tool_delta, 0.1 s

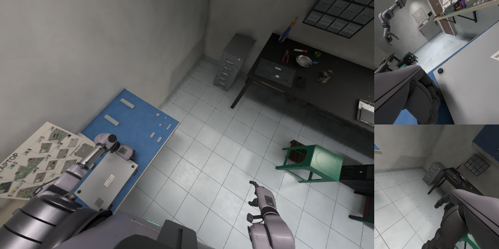R 335 732 -95, 0 100 0, 32 0 95, 56, tips 15 -2 124, 25 95 126, 5 44 74, -11 40 66, -27 38 60. L -392 885 105, 0 100 0, -85 0 53, 0, tips 21 -44 80, 20 -47 125, 5 -44 75, -11 -40 66, -27 -38 60. Base. Head 19 69. Camera 1710, 0 93 36, 100 0 0

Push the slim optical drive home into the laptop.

R500500500t500501501i500500500m500500500r500500500l500500500 L484500496t500500500i500500500m500500500r500500500l500500500 B500500500
